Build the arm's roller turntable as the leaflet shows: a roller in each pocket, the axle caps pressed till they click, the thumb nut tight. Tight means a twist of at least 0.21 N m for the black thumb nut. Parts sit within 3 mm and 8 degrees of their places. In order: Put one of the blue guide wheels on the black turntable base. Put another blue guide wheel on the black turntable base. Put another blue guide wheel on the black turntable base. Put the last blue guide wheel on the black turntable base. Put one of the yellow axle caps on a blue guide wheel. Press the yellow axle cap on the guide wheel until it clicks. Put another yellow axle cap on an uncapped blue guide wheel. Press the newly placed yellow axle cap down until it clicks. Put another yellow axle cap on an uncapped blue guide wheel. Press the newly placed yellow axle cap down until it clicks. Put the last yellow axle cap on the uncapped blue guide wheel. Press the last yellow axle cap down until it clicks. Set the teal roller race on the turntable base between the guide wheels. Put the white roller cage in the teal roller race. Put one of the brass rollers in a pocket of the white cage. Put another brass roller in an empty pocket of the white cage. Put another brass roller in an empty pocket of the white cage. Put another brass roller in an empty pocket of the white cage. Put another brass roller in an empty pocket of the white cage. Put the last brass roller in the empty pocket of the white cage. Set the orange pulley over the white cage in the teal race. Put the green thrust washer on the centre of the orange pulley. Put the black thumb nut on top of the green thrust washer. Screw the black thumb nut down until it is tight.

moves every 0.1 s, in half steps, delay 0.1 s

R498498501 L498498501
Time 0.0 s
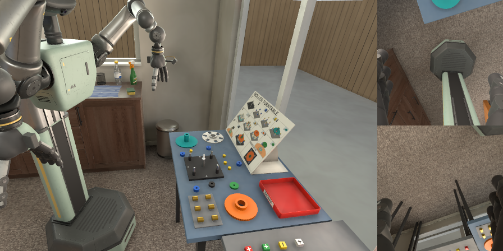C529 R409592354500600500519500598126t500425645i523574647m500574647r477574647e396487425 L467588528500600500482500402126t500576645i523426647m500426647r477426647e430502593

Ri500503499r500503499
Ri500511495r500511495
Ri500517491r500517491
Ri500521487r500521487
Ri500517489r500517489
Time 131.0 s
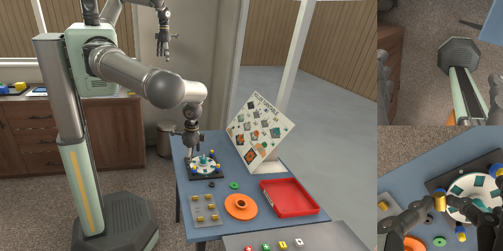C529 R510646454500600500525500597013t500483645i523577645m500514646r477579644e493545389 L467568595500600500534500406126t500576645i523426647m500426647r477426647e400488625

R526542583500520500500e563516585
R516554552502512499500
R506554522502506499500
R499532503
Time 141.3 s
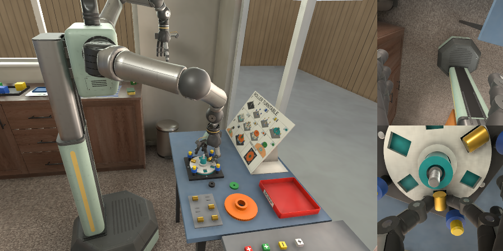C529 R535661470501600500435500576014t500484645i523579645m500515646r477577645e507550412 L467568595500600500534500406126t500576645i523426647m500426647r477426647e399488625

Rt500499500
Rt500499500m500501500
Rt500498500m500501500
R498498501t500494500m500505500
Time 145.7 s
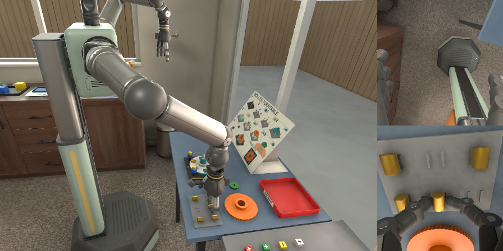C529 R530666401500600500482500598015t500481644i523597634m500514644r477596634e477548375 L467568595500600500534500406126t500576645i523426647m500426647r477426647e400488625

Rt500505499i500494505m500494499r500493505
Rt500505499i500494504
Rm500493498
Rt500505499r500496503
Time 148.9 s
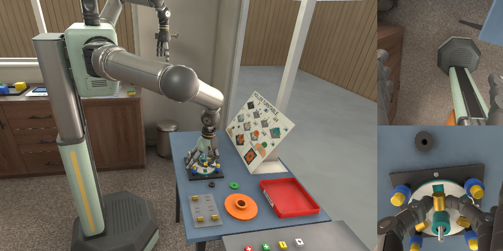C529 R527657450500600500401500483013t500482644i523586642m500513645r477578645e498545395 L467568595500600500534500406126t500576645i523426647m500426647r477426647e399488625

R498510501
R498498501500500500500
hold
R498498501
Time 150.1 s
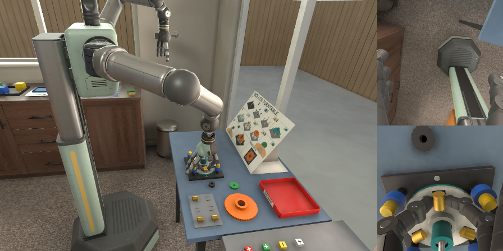C529 R527661450500600500401500484013t500483644i523586642m500513645r477578645e499547396 L467568595500600500534500406126t500576645i523426647m500426647r477426647e399488625

Rt500504499i500502499m500493497
R497500499500498500500t500501500i500501500m500497499
Rt500499500m500501500
R497500499500500500500i500499500
Rt500499500m500501500
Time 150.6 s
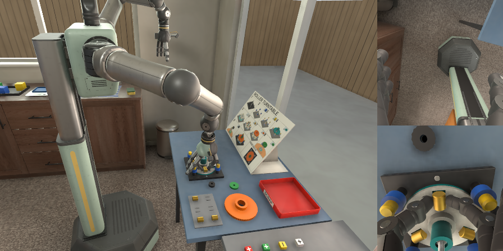C529 R527661450500600500401500483015t500482644i523586642m500515646r477578645e498547396 L467568595500600500534500406126t500576645i523426647m500426647r477426647e399488625

Rt500498500
R497498499t500496500i500504498m500503500r500502499
R499492498500502500500t500495500
R500468491500506500500m500503500
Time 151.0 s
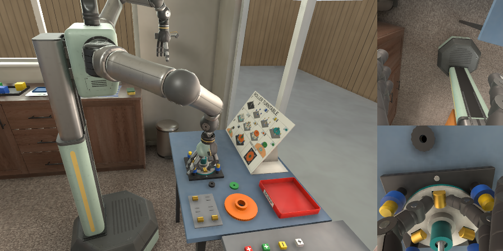C529 R527661450500600500401500483018t500480644i523582644m500516646r477578645e498547396 L467568595500600500534500406126t500576645i523426647m500426647r477426647e399488625

R498450483500512500500t500499500i500506496m500503500r500504498
R500456467500524500500t500499501i500506496m500503501r500513493
R500476453500534500500i500512492m500503501r500515491e476486469
R502490448500538500500i500510493r500513491
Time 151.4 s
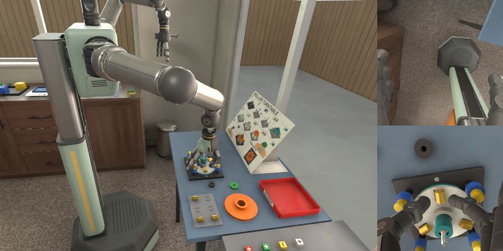C529 R527652445500600500400500497024t500478644i523586642m500519646r477587641e493543389 L467568595500600500534500406126t500576645i523426647m500426647r477426647e399488625

R503498447500538500500i500514489r500511492
R503502447500538500500i500509492r500509493
R502502448500536500500i500507494m500501500
R502500448500536500500i500506494r500503497
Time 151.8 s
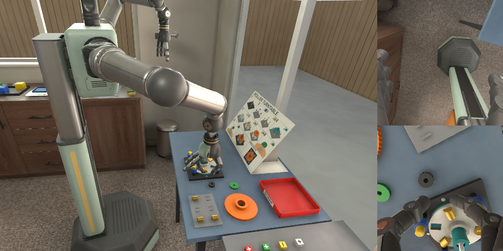C529 R528652433500600501403500526026t500477645i523597634m500521647r477601631e487544382 L467568595500600500534500406126t500576645i523426647m500426647r477426647e399488625

R502500448499538498500i500505495
R502500448497538499500i500503498r500503497
R502500448500538500500r500504496
R502500448500538500500i500504496
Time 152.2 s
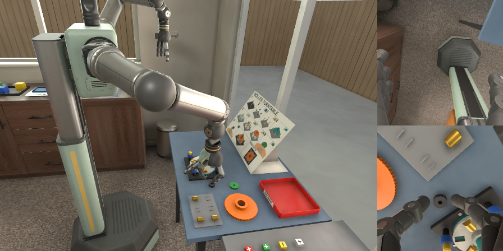C529 R529653422500600500415500552027t500477645i523599632m500522647r477600632e481545377 L467568595500600500534500406126t500576645i523426647m500426647r477426647e399488625

R502502448500538500500
R502502448500538500500
R502500448499536498500
R502500448499536498500
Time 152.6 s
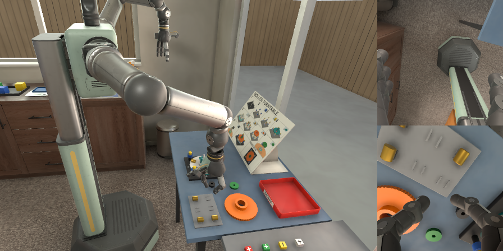C529 R530654410500600501433499575027t500477645i523602629m500522647r477600632e476545374 L467568595500600500534500406126t500576645i523426647m500426647r477426647e399488625

R502500448500538500500
R503500450500538500500
R503500450498536501500
R502502448498538501500
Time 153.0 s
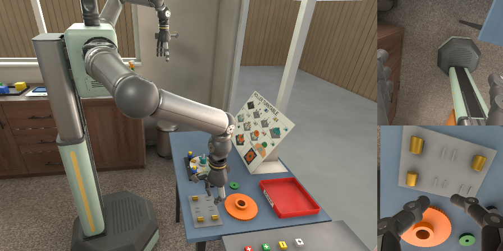C529 R531654399500600501457499590027t500477645i523602629m500522647r477600632e472546372 L467568595500600500534500406126t500576645i523426647m500426647r477426647e399488625

R501504451499536498500
R499512461499528498500
R498516472500520500500
R499510485500512500500
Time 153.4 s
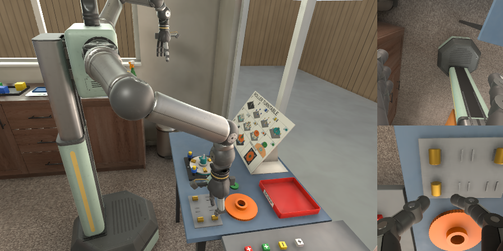C529 R532657389500600500480500598027t500477645i523602629m500522647r477600632e471546371 L467568595500600500534500406126t500576645i523426647m500426647r477426647e399488625

R500502496
hold
hold
hold
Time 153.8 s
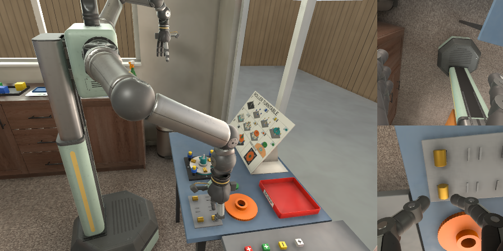C529 R532658387500600500484500599027t500477645i523602629m500522647r477600632e471546371 L467568595500600500534500406126t500576645i523426647m500426647r477426647e399488625

hold
R498514510500498500500
R499532516e525500515
R499538512
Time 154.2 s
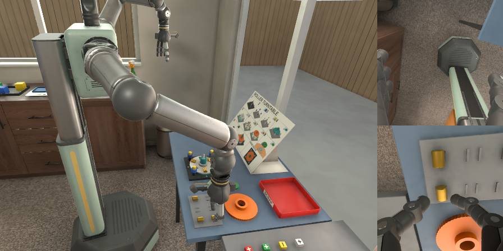C529 R532661389499600500483500599027t500477645i523602629m500522647r477600632e474547372 L467568595500600500534500406126t500576645i523426647m500426647r477426647e399488625

R501532506
R496520500
hold
hold
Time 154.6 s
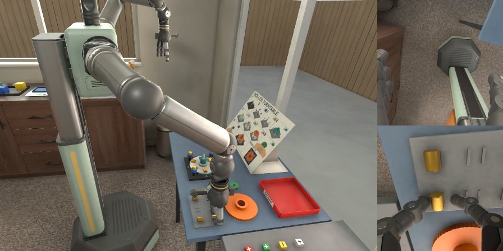C529 R533666390500600500483500599026t500477645i523602629m500521646r477600632e476547374 L467568595500600500534500406126t500576645i523426647m500426647r477426647e400488625

Rt500499500
R496502500t500501500m500499500r500503497
R496500500500498500500t500505500m500496500
R496496500t500508500m500492500
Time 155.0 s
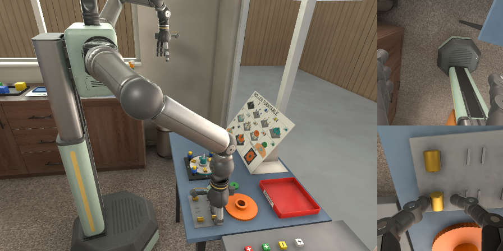C529 R532666390500600500482500598025t500478645i523602629m500520646r477600632e476547374 L467568595500600500534500406126t500576645i523426647m500426647r477426647e400488625

R496496500t500503500m500498500r500503497
Rt500502499i500498502m500496499r500502498
Rt500504498i500495504m500494497r500498501
Ri500494505r500495504
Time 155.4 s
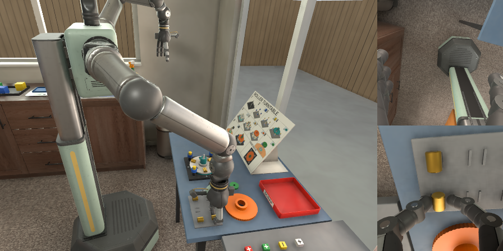C529 R532665389500600500482500598016t500481644i523601631m500515645r477598634e475547373 L467568595500600500534500406126t500576645i523426647m500426647r477426647e400488625

Rt500507498i500494505m500492498r500494504
Ri500494505m500494498r500496503
R496492502i500493505r500498501
R497486504i500493504m500494498
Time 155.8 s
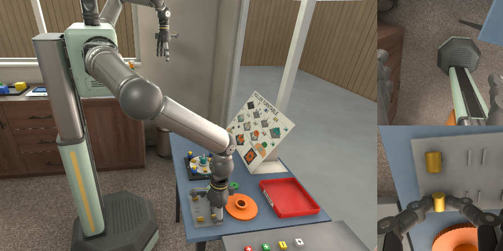C529 R532665390500600500482500598014t500482644i523593636m500514645r477589640e475547373 L467568595500600500534500406126t500576645i523426647m500426647r477426647e399488625

R497474517500492500500i500493504m500493498r500501500
R495462536500482500500i500493504
R493462554500472500500i500493504m500492497
R492466566500466500500i500493504m500491497r500500499
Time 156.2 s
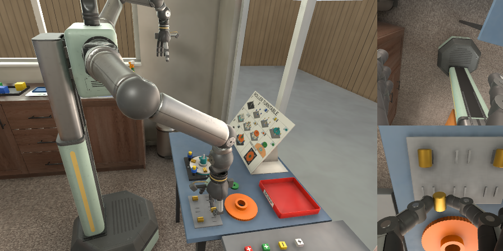C529 R531659397500600501469500595014t500483644i523585641m500514646r477588640e474546372 L467568595500600500534500406126t500576645i523426647m500426647r477426647e399488625

R490472571500464500500i500494503r500497502
R491474573500462500500i500495503r500496503
R492476571500462500500r500495503
R492476571500462500500r500499500
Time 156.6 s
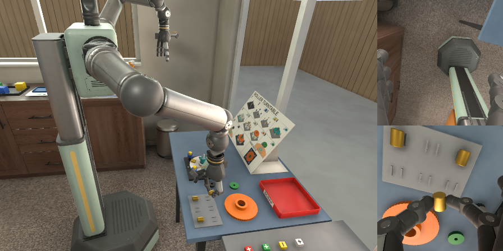C529 R530653412500600500444500583014t500483644i523579645m500514646r477585642e477545375 L467568595500600500534500406126t500576645i523426647m500426647r477426647e400488625

R491476573500462500500r500502498
R491476573501462502500r500500499e537488527
R492476571501464502500r500497502
R492476571500464500500r500494503
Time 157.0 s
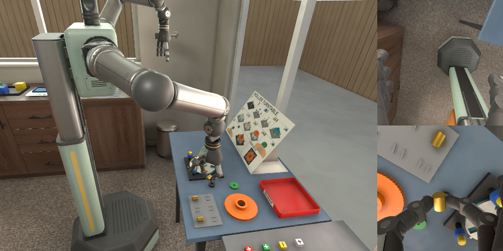C529 R528648428500600500423500564014t500483644i523578645m500514646r477584642e484543379 L467568595500600500534500406126t500576645i523426647m500426647r477426647e400488625

R490476571500462500500
R492476571500462500500
R490476571500462500500
R490476571500464500500r500498501e539484544
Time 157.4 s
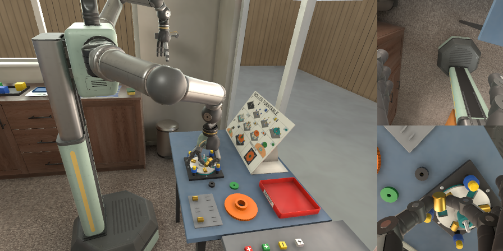C529 R526643443500600500408500538014t500483644i523578645m500514646r477579645e491541387 L467568595500600500534500406126t500576645i523426647m500426647r477426647e399488625

R492476571501464502500
R492476571501462502500
R492476571502462499500
R490480571502462499500
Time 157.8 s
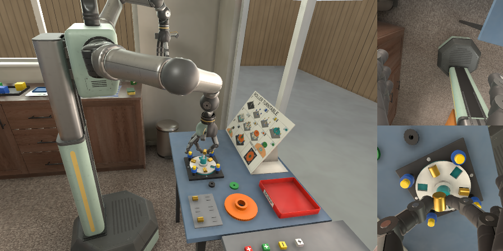C529 R525638459500600500401500510014t500483644i523578645m500514646r477578645e499538396 L467568595500600500534500406126t500576645i523426647m500426647r477426647e399488625

R491500569500464500500
R492524566500466500500
R494560547500476500500e530522554
R494586525500486500500e522538545
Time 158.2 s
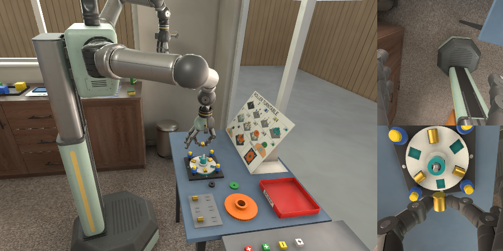C529 R524644472500600500401499486014t500483644i523578645m500514646r477578646e506540409 L467568595500600500534500406126t500576645i523426647m500426647r477426647e399488625

R497582508502494499500e512544530
R497564499502498499500e505534515
R498534496
hold
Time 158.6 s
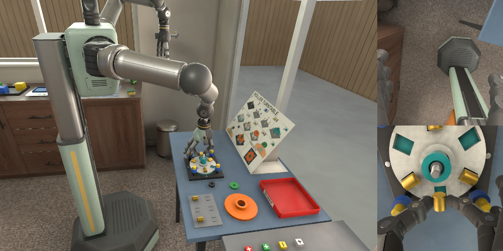C529 R523659474499600500401499483014t500483644i523578645m500514646r477578646e508547413 L467568595500600500534500406126t500576645i523426647m500426647r477426647e399488625

hold
hold
R498502501
R497506499500498500500
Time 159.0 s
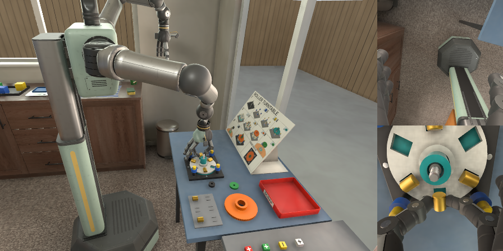C529 R523659474500600500401500483014t500483644i523578645m500514646r477578646e508547413 L467568595500600500534500406126t500576645i523426647m500426647r477426647e399488625

R496506500
R496506500500498500500
R497504499
R500502500
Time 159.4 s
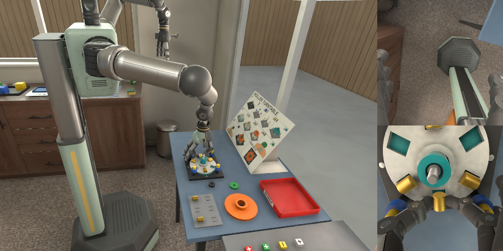C529 R523661474499600500402499481014t500483644i523578645m500514646r477578646e508548413 L467568595500600500534500406126t500576645i523426647m500426647r477426647e399488625

R500500500
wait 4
R498500496
hold
hold
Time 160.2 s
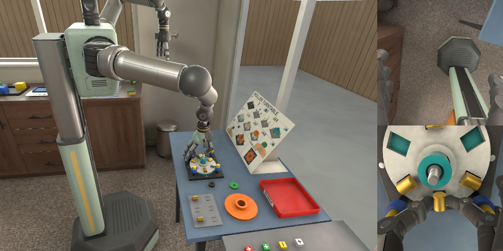C529 R523661474500600500402500482013t500483644i523578645m500514646r477578646e508548413 L467568595500600500534500406126t500576645i523426647m500426647r477426647e399488625

hold
R497502499500498500500t500502499m500495498
Rt500499500m500499500
Rm500501500
R498500501t500499500
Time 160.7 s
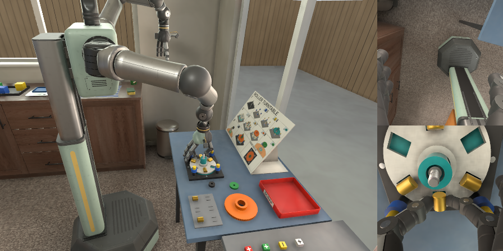C529 R523661473500600500402500481015t500482644i523578645m500515646r477578646e508548413 L467568595500600500534500406126t500576645i523426647m500426647r477426647e399488625

Rt500498500m500501500
Rm500501500
R498498501t500495501m500503500
R497492499m500504500
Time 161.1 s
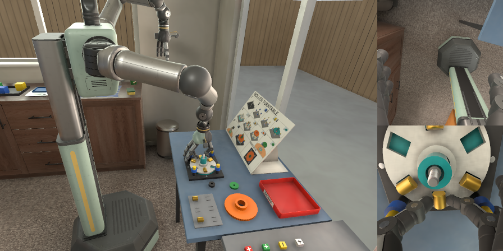C529 R523661474500600500402500481017t500482644i523578645m500516646r477578646e508548413 L467568595500600500534500406126t500576645i523426647m500426647r477426647e399488625

R499466498t500495501
R501438493500498500500t500499500m500503500
R502426472500486500500i500509495m500502500r500509495
R504432449500474500500i500514492r500514492
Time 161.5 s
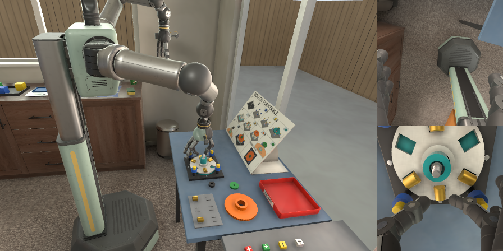C529 R523652472500600500402500479024t500477645i523578645m500520646r477578645e506543408 L467568595500600500534500406126t500576645i523426647m500426647r477426647e399488625

R508458434500468500500t500499500i500515491r500517490
R509486427500464500500i500515490m500501501r500513491
R511502426498464501500i500512491r500512491e472492456
R511506426498462501500e473494462
